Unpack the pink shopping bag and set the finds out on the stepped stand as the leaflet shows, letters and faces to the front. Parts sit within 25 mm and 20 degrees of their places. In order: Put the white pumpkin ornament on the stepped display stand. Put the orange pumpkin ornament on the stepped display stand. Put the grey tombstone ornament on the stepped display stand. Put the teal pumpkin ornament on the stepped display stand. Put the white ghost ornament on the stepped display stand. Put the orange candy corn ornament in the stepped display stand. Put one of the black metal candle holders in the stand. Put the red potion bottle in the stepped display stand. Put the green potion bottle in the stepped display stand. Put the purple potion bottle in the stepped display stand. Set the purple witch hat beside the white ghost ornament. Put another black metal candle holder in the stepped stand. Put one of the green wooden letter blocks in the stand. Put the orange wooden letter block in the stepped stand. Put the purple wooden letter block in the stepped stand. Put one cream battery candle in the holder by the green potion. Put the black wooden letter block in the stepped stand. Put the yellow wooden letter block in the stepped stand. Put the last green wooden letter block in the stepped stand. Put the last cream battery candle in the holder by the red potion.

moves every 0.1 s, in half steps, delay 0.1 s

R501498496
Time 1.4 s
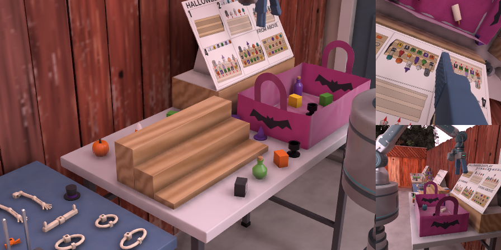C526 R560634731500600500440500420090e612532660

R506502496501500498500
R514510492500498496500
R528526487500496489500
R545546483498494482465
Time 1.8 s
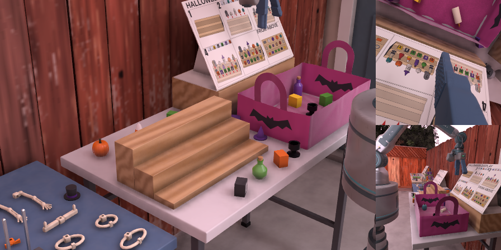C526 R562636730502600500441501419090e612532660

R560564478497490475500
R570576474495488470500
R577582472493488467500
R581586474491488467500
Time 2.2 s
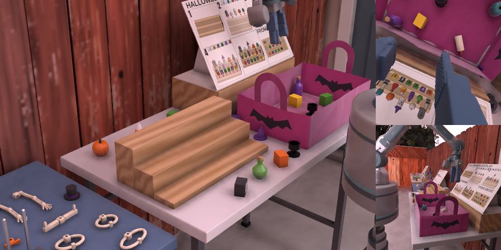C526 R575650726520598497448509415055e609534663

R581588474489488468500
R579588473487490467500
R578584470484490468500
R579582468482490469500
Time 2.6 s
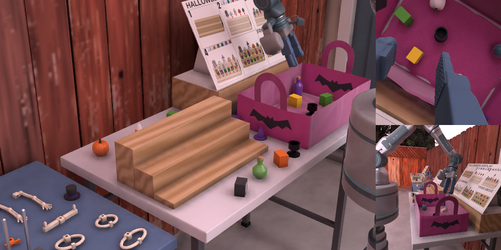C526 R591669721543590492457512410055e604542670

R577580468479492470500
R571578472479492472500
R561568475482494476500
R554558476484496481500
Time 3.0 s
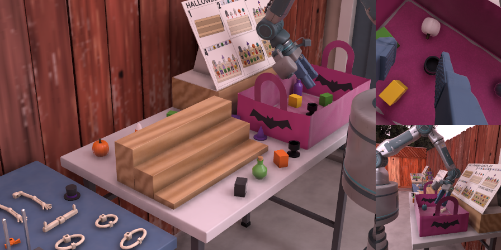C526 R607686715561577482465506407055e599556680

R542542480486496486500
R528528487489498489500
R516514493
R508506495497500497500
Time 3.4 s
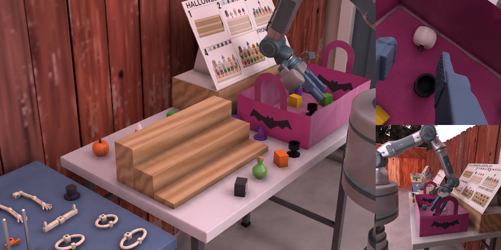C526 R614695712568569476467500406055e597567687

hold
R501500498
hold
hold
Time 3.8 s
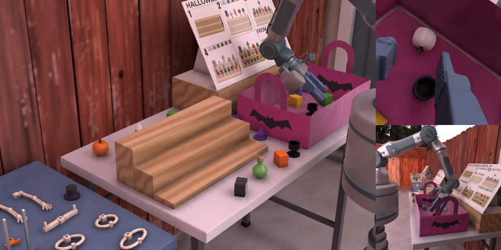C526 R615695712569568476467500406055e597569688

hold
hold
R501496496
R500494494
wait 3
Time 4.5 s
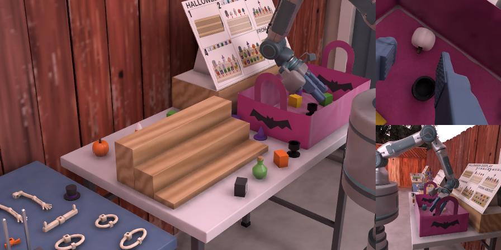C526 R615695712569568476467500406055e597568687

R506502500500504500500
R514506503500510500500
R523514502500512500500
R527520496502510501500
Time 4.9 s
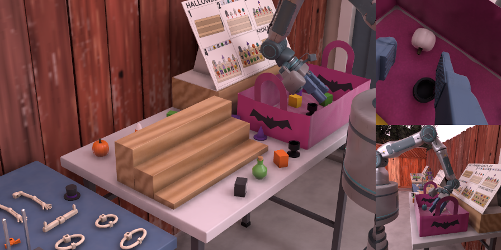C526 R616696712568568474464500407055e598569689

R535528488502506501500
R537534482
R537536482
R532532484
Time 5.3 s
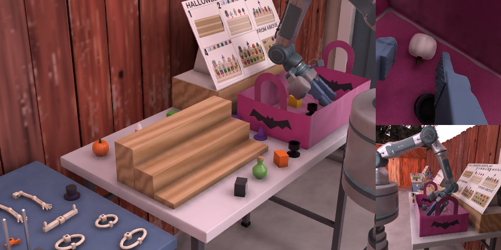C526 R623702711566569470459500409055e601572692

R528522489
R523514496
hold
hold
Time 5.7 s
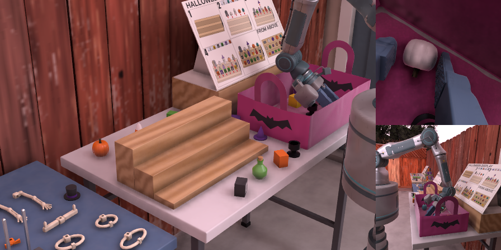C526 R629708709566569470459500409055e603575695

hold
R501498498500500500476
hold
hold
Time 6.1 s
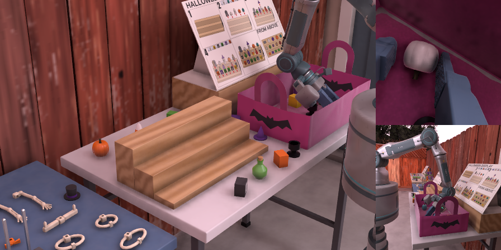C526 R629708709566569471459500409053e603576695

hold
R499492497
R499480497
R500464500
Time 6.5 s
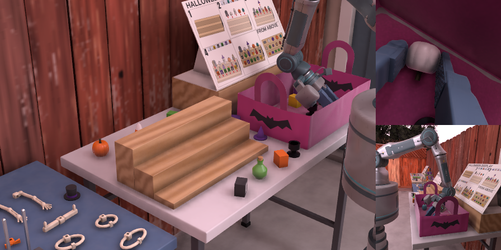C526 R629708709566569470459500409042e603576695

R501448498
R500434500
R502426501
R502432501
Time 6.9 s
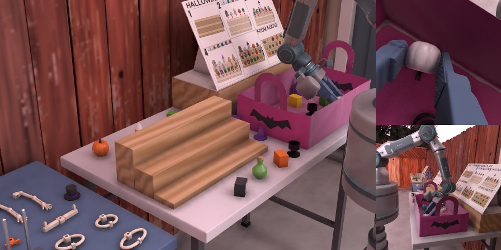C526 R629698709566569471460500409042e605567692

R501444498
R501464498
R501482498
R501494498
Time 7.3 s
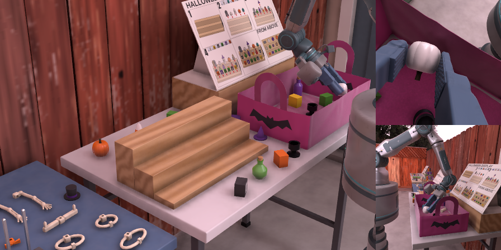C526 R629687709566569471459500409042e608559688

hold
hold
R490492492500498504500
R476482484499494508500
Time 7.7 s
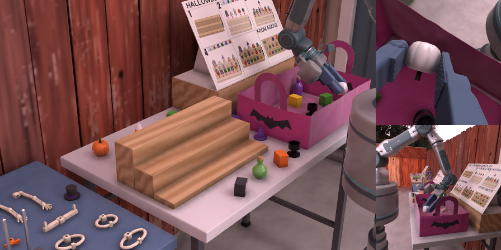C526 R629686709566569470459500409042e608559688

R456468474499486513500
R439454463497482518500
R424440453494476526500
R413428447491470529500
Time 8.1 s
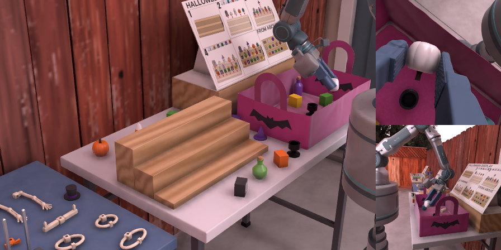C526 R619679704561575477470495405042e605551680

R403424445490468531500
R397426445488468532500
R395428444486468531500
R396426442486468531500
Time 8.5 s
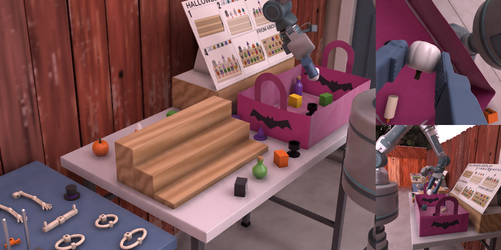C526 R599665693549586484496484401041e605535661

R398424441484468530500
R398426441480468529500
R395436440478466528500
R390450436478466528500
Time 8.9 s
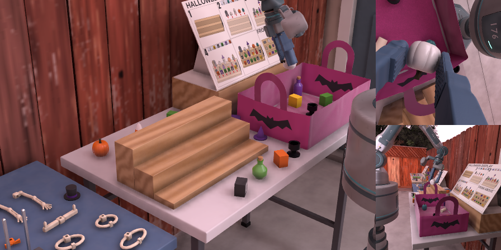C526 R577650681534593484523475406041e608526647

R387472432476464529500
R385492432471462530500
R384512434469462531500
R384524434469464531500
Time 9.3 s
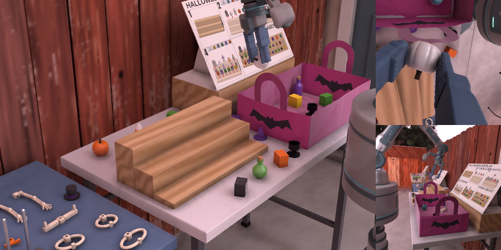C526 R554645668521594475553467421041e604526641

R386532430469464531500
R385534427467462530500
R385534427467462530500
R385534427467464530500
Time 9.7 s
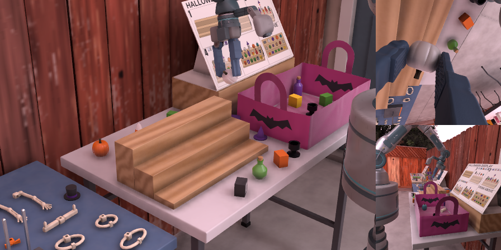C526 R530652654512590458578466447040e591535643

R386532430466466532500
R388532431464468531500
R392532430464468533500
R396532430466470532500
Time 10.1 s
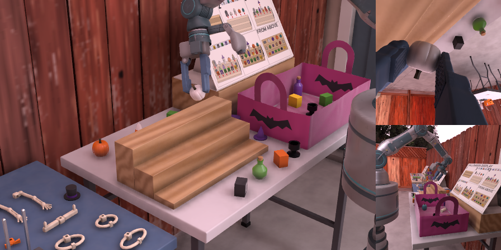C526 R506659639507580441594474477040e575550645

R405530435469474531500
R412528444469478529500
R429530455473482524500
R445530464479488520500
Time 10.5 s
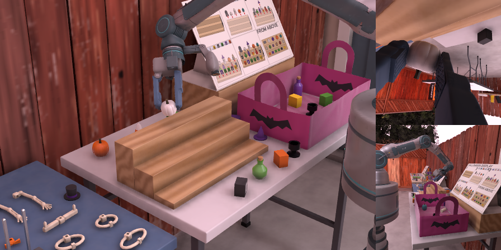C526 R486665626506567426600491500040e561571645

R464532475486494514500
R481530488493496508500
R494526498
R500520500
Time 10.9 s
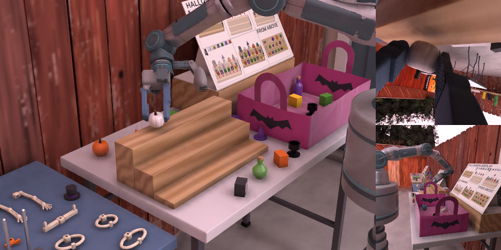C526 R479672622505561421600499506040e555586645

R502512501499502502500
R502506501
R502506501
R502510501500500500516
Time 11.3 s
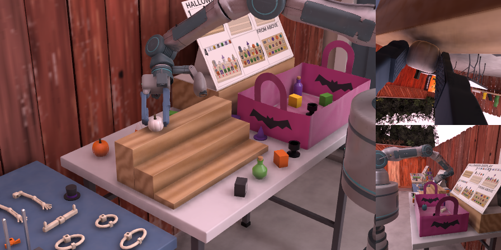C526 R479675622504561421600500505040e554588645

R502510501
hold
hold
hold
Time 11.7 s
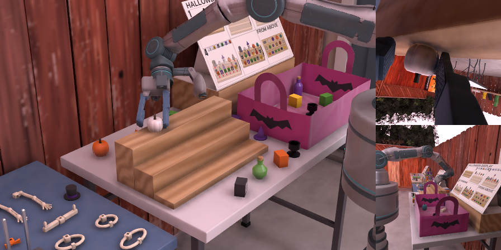C526 R479677622504561421600500505057e554590645

hold
R507486498
R509472499
R507446503
R504426506503502499500
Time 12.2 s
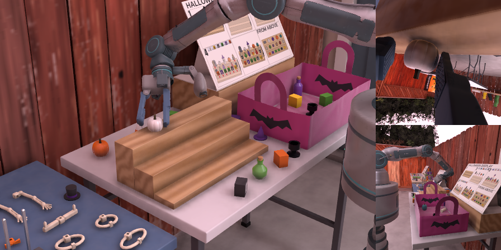C526 R479675622504561421600500505057e555588645

R499422508507506494500
R495434509512514485500
R488464515519526478500
R481490521526536472505
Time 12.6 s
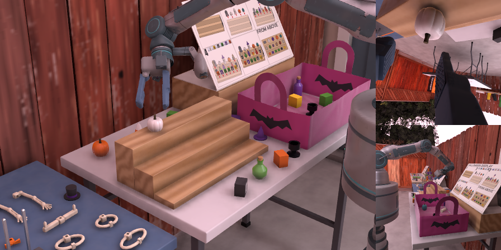C526 R478661623503564423600495500057e557578644

R475514525529546469500
R473528526532554467500
R472536528534558468500
R474538528533560470500
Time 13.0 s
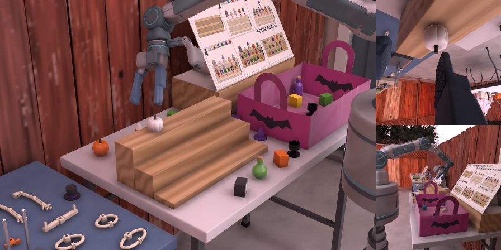C526 R473663628497578438591476466062e558574641

R473538530531562476500
R474536528531564480500
R474534528531566482500
R474536528529566486500
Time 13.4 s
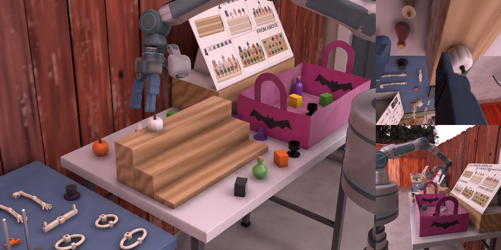C526 R467671634491591460561473425062e557574637

R471542530528566489500
R471546530528566494500
R475544527524562499500
R479536526521556502500
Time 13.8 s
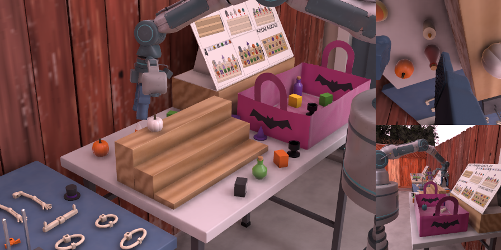C526 R461680640487598484517486402062e554577632

R487530523516544502500
R490522515512532502500
R495512507507518503500
R499504502506508502500
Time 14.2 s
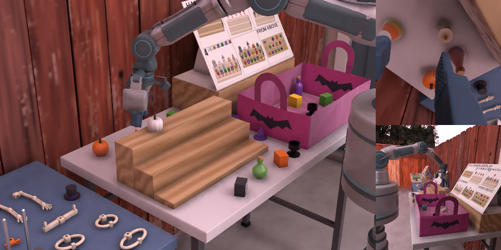C526 R457687645484599501484498401062e552582629

hold
hold
R504496501499500502500
hold
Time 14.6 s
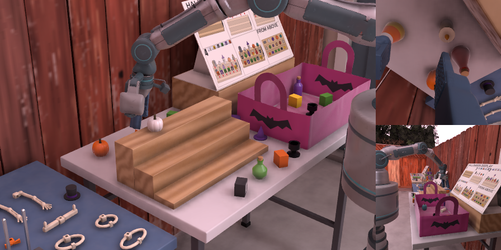C526 R456688645483599504480501402062e552582628

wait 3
R504498501
hold
R506498502
hold
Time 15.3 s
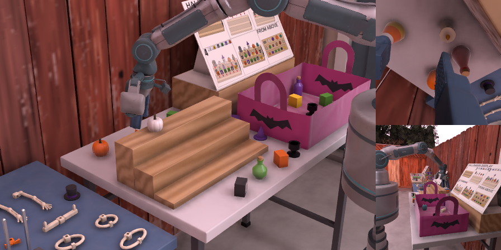C526 R456688645483598504480500402062e552582628

hold
hold
B502503500
B510513500
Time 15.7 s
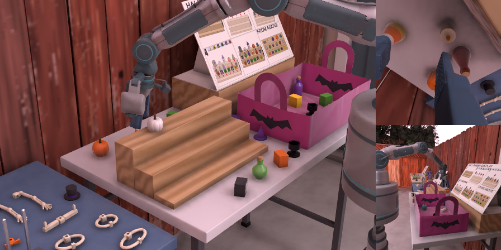C526 R457688646483598504480500402062e552581628

B519526500
B527536500
B531541500
B531541500
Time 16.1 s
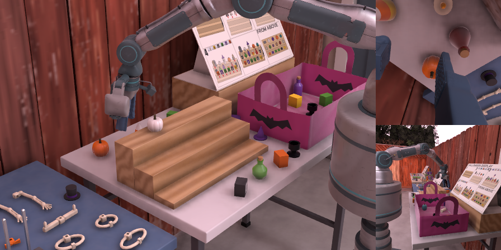C526 R443689642483598504480500402062e541582625

B525534500
R506492500500500500500 B517523501
hold
hold
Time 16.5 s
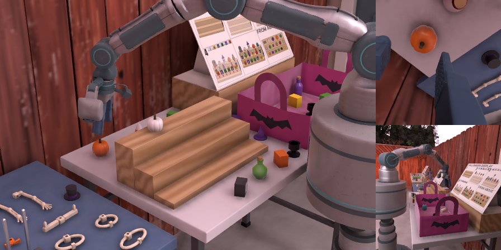C526 R428689637483598504480500402062e524581620

R506496502
hold
hold
hold
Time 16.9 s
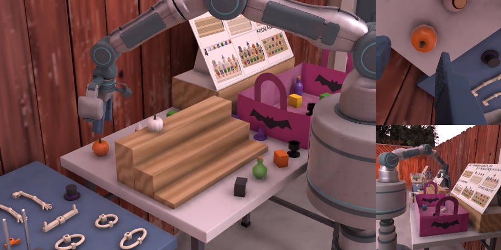C526 R428688637483598504480500402062e524582620

hold
R503500499
R503506499
R503512499
R502516501
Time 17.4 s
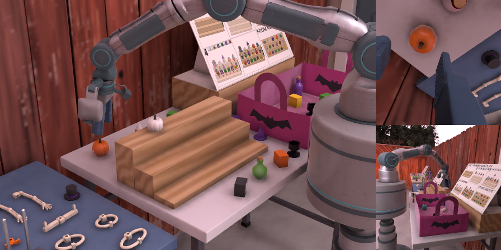C526 R428690637483598504480500402062e523582620

R503516499
R503514499
R503506499
R504502501
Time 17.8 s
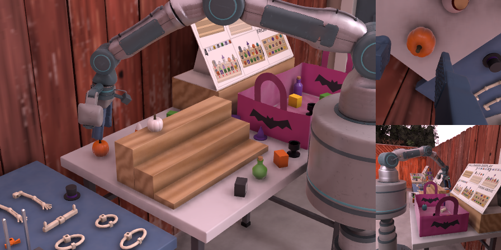C526 R428694637483598504480500402062e523585620

hold
hold
R503496499
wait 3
R500510504
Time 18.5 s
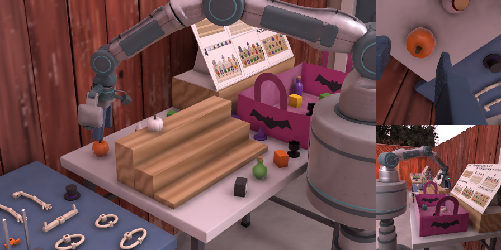C526 R428694637483598504480500402062e523585620

R497526507
R497542507
R496548505
R495548502
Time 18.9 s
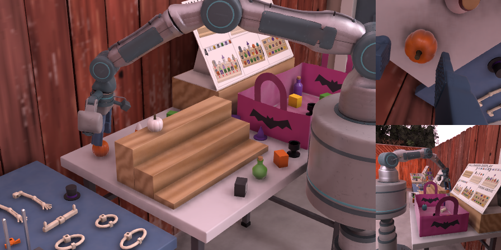C526 R427700638483599504480500402062e521590620

R495544502
R498534506
R501524509
hold
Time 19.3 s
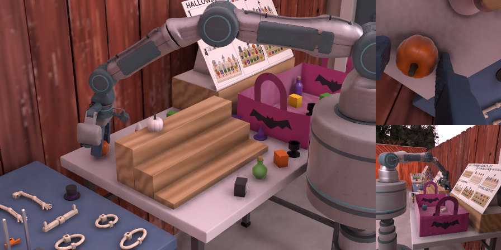C526 R426709639483599504480500402062e520600621

hold
hold
R503496499500500500475
hold
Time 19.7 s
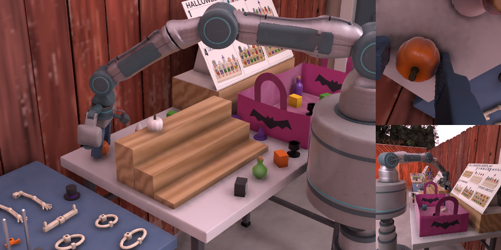C526 R426710639483598504480500402062e520601621

R502498501
hold
hold
hold
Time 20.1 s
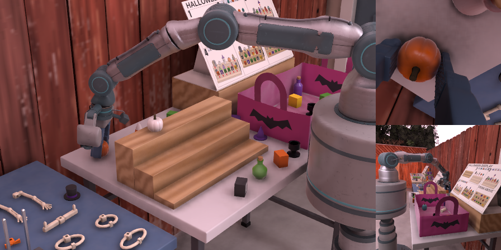C526 R425710639483599504480500402048e519602621

R504496500
R504486500
R503470499
R501448498
R503434497
